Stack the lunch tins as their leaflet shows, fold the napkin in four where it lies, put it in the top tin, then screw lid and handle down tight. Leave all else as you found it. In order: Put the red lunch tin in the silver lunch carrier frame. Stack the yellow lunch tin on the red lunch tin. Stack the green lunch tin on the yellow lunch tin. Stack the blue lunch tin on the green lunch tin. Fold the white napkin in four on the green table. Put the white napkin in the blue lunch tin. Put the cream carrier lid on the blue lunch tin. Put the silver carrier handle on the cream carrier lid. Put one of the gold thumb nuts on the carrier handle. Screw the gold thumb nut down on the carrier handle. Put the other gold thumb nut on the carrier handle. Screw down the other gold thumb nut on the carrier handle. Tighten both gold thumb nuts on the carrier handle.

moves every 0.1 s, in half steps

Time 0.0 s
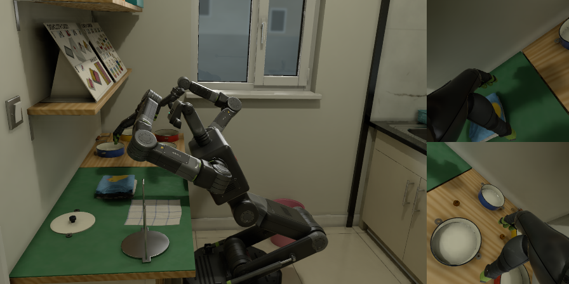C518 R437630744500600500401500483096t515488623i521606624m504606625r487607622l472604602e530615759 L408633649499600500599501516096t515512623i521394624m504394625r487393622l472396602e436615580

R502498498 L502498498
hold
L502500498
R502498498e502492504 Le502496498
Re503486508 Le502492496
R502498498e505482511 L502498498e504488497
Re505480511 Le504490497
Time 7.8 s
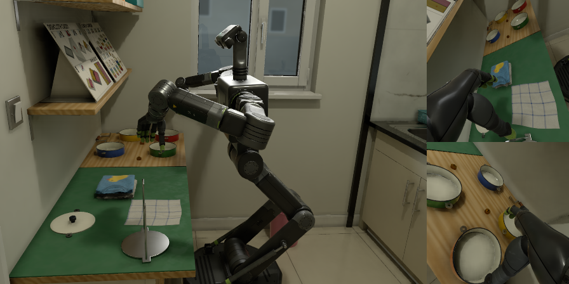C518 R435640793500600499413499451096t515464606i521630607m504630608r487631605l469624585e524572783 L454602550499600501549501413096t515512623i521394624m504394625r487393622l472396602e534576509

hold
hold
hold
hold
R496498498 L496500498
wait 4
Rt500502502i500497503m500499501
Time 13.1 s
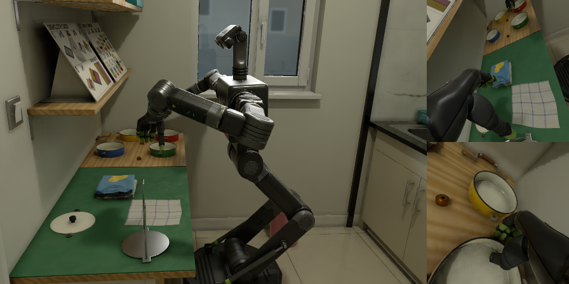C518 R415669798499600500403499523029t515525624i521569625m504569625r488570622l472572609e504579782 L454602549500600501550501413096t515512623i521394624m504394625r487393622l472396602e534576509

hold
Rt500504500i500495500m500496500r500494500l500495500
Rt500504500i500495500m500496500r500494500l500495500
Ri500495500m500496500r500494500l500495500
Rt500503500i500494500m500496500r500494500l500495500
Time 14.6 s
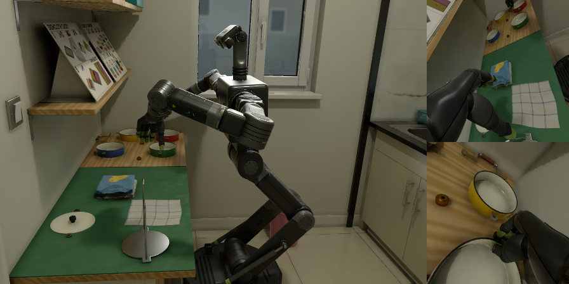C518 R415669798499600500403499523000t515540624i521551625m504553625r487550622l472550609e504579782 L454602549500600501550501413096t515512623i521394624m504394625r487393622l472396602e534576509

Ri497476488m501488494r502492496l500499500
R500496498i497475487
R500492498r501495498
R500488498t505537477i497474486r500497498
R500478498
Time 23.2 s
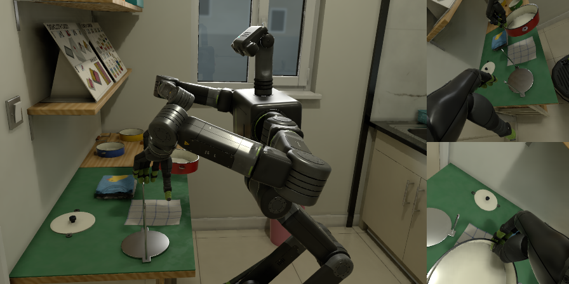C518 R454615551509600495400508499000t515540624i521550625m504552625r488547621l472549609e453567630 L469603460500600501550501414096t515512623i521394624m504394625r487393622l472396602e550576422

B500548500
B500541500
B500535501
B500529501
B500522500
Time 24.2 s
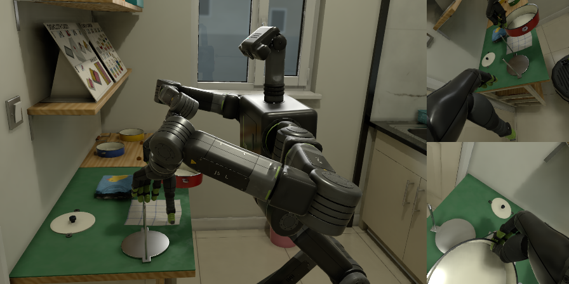C518 R458615527509599495400509499000t515540624i521550625m504552625r488547621l472549609e458567606 L474603436500600501550501414096t515512623i521394624m504394625r487393622l472396602e555576397

hold
R499498494500500498500
R495500489500502496500
R488502482499504494500
R481504476499504494500
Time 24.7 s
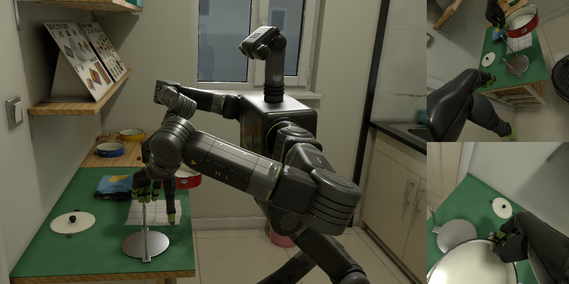C518 R458616525510599495401510500000t515540624i521550625m504552625r488547621l472549609e457568603 L474603436500600501551501414096t515512623i521394624m504394625r487393622l472396602e555576397

R478506469499504492500
R476506463499506492500t505538478i497471483m500493497
R474506463499506492500
R472508466499506492500
R467510472499504494500 L502496504
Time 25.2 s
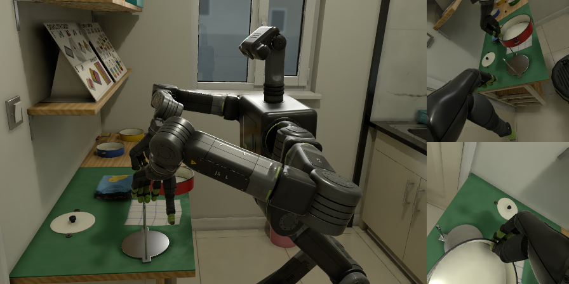C518 R451618515517598494402517505000t515540624i521551625m503552625r488547621l472549609e456570595 L474603436500600501551501414096t515512623i521394624m504394625r487393622l472396602e555576397

R462510477498502496500
R460508483498502498500
R459508487498502498500
R459508491 L502498502
R456510495e499502490
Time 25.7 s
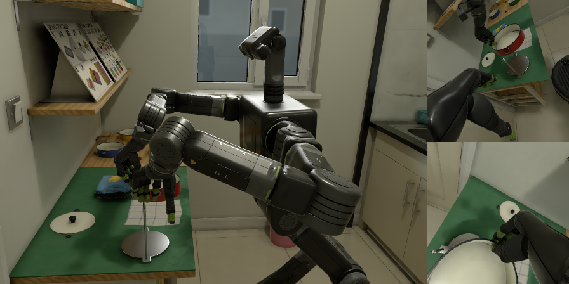C518 R440621509520598493402520507000t515540624i521550625m503552625r488547621l472549609e455573591 L474603436500600501550501414096t515512623i521394624m504394625r487393622l472396602e555576397

R458510495
R464508498
R474504499
R486502500
R494498501
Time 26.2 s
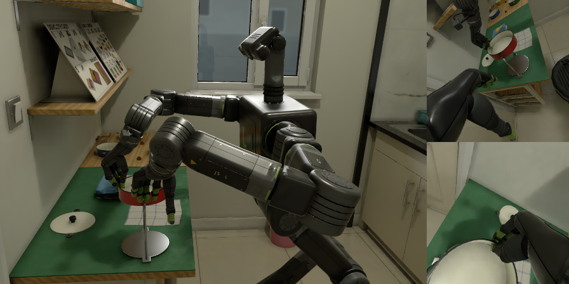C518 R431624508520598493402520507000t515540624i521550625m503552625r488547621l472549609e455574590 L474603436500600501551501414096t515512623i521394624m504394625r487393622l472396602e555576397

R500498502
hold
hold
R504498502
R503500504502500500500
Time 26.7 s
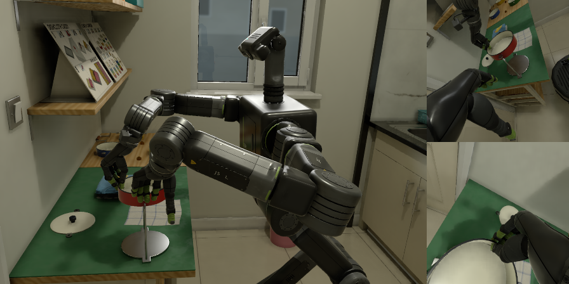C518 R431624508519598493402520507000t515540624i521550625m503552625r488547621l472549609e455574590 L474603436500600501551501414096t515512623i521394624m504394625r487393622l472396602e555576397

R503502504
R503502504
R502504502
R502504504
R502504502
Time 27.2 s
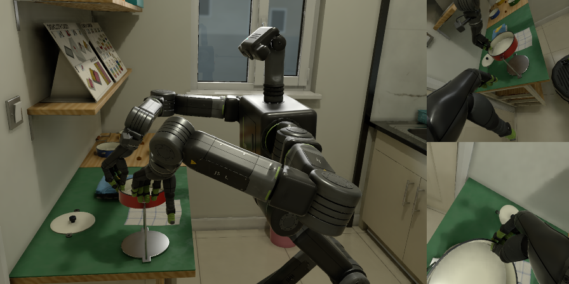C518 R431625509519598494402520507000t515540624i521550625m503552625r488547621l472549609e455574590 L474603436500600501551501414096t515512623i521394624m504394625r487393622l472396602e555576397

R502504502i497471482r500499500
R502504502
R502504502
R502504502
R502504502
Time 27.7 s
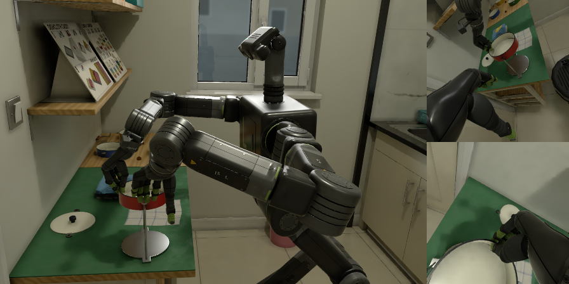C518 R431627509519598494402520507000t515539624i521550625m503552625r488547622l472549609e455575590 L474603436500600501551501414096t515512623i521394624m504394625r487393622l472396602e555576397

R502504502
R500504502
hold
hold
R502498502
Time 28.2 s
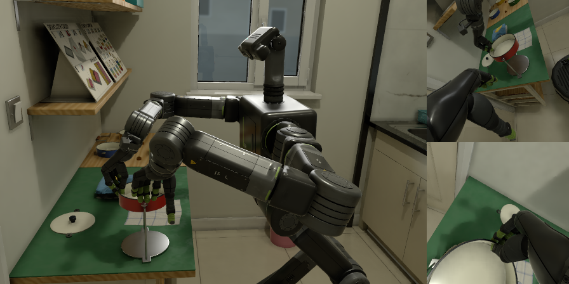C518 R431629508519598494402520507000t515539624i521550625m503552625r488547622l472549609e455576589 L474603436500600501551501414096t515512623i521394624m504394625r487393622l472396602e555576397

hold
hold
R502496502
hold
hold
R502500500500502500500
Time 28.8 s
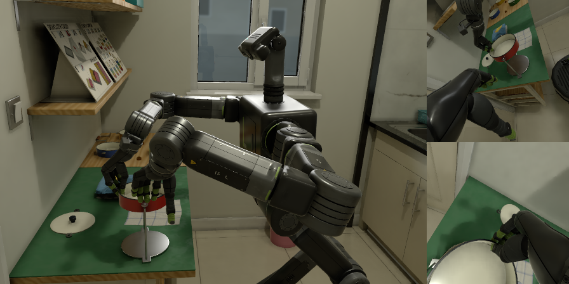C518 R431629508519598494402520507000t515539624i521550625m503552625r488547622l472549609e455576589 L474603436500600501551501414096t515512623i521394624m504394625r487393622l472396602e555576397

R502506500
R502514500
R500516502
R502520504
R503524504
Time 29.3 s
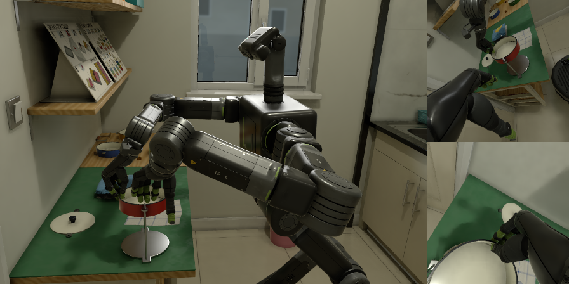C518 R431633508519598494402519508000t515539624i521550625m503552625r488547622l472549609e455578589 L474603436500600501551501414096t515512623i521394624m504394625r487393622l472396602e555576397

R503530504e500510496
R502532502
R500534502r500498499
R502536502
R502532502
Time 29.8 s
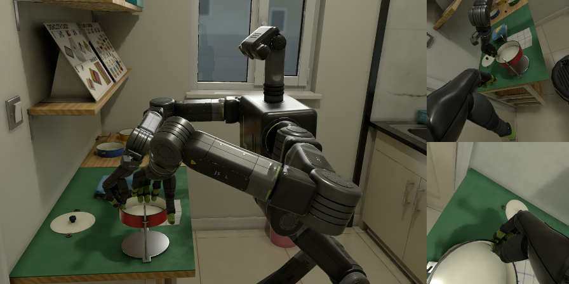C518 R431643508519598494402519508000t515539624i521550625m503552625r487547622l472549609e455583589 L474603436500600501551501414096t515512623i521394624m504394625r487393622l472396602e555576397

R502530502
R502530502
R502530502
R502532502
R500530500
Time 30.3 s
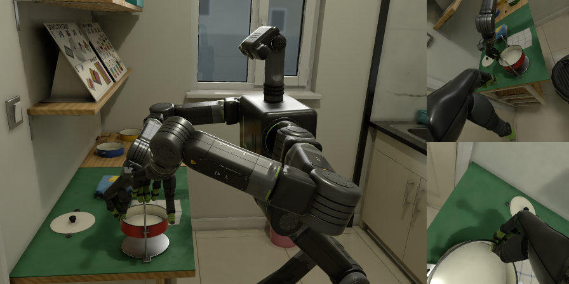C518 R431651508519598494402519508000t515539624i521550625m503552625r487547622l472549609e456588588 L474603436500600501551501414096t515512623i521394624m504394625r487393622l472396602e555576397

R500528502
R502524502e501508492
R502520502
R502518502500500500500
R502516504
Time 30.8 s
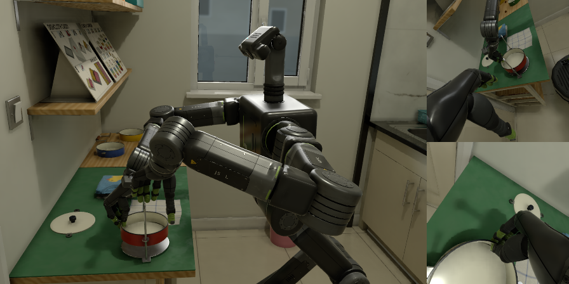C518 R431658508519598494402519508000t515539624i521550625m503552625r487547622l472549609e456591587 L474603436500600501551501414096t515512623i521394624m504394625r487393622l472396602e555576397

R502512504
R502504502
hold
hold
hold
R502500502
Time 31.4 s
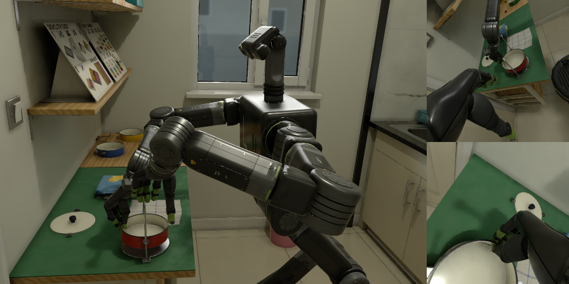C518 R431660508519598494402519508000t515539624i521550625m503552625r487547622l472549609e456592587 L474603436500600501551501414096t515512623i521394624m504394625r487393622l472396602e555576397

R502504502
R502508500
R502508500
R500508500
R500510500
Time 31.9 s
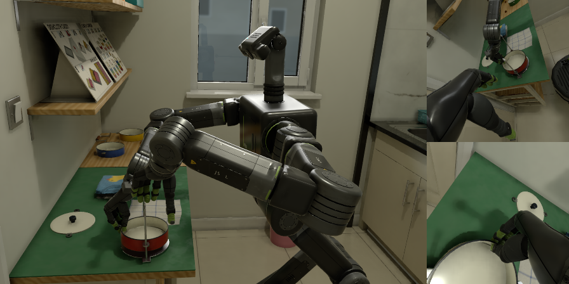C518 R431662508519598494402519508000t515539624i521550625m503552625r487547622l472549609e456593587 L474603436500600501551501414096t515512623i521394624m504394625r487393622l472396602e555576397

R500510502
R502508502
R502506502
R502506502
R500504502
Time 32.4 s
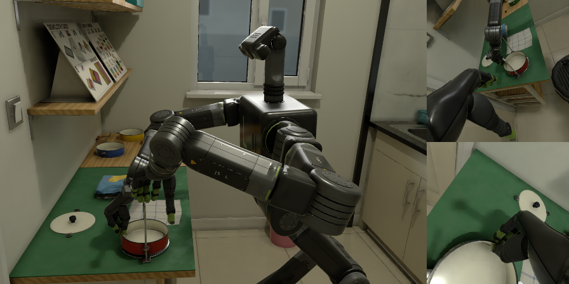C518 R431665508519598494402519508000t515539624i521550625m503552625r487547622l472549609e457595586 L474603436500600501551501414096t515512623i521394624m504394625r487393622l472396602e555576397

R500504502
R500504502
R502504502
R502504502
R502504502
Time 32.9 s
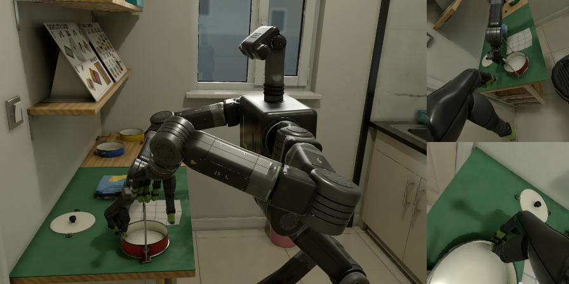C518 R431667508519598494402519508000t515539624i521550625m503552625r487547622l472549609e457596586 L474603436500600501551501414096t515512623i521394624m504394625r487393622l472396602e555576397

R502504502
R502496502t506538478i497471482m501494497r501498499
hold
hold
hold
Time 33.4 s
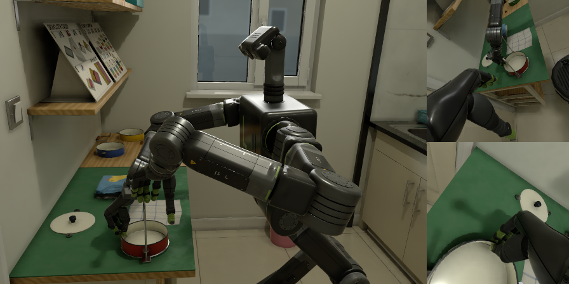C518 R431667508519598494402519508000t515539624i521550625m504552625r488547622l472549609e457596586 L474603436500600501551501414096t515512623i521394624m504394625r487393622l472396602e555576397

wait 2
R502498502t503526488i498480490m501496499r500498499
Rt501506498i499495498m500499500r500499500
Rt500499500i500501500m500501500r500501500l500501500
Rt500499500i500501500r500502500l500502500
Rt500499500i500502500m500502500r500503500l500503500
Rt500499500i500502500m500503500r500503500l500503500
